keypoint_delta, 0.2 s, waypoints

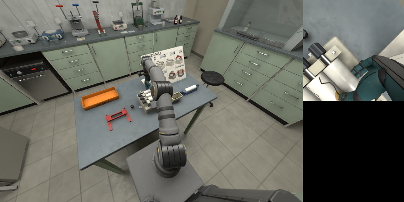R -10 547 566, 36 65 -66, -32 76 57, 39, tips 13 13 105, 18 65 105, 4 65 105. Base. Head -29 50. Camera 642, 0 76 65, 100 0 0

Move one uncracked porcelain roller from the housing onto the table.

R500500500493517513507483487t500512500i500488500m500488500 B500500500 E500500
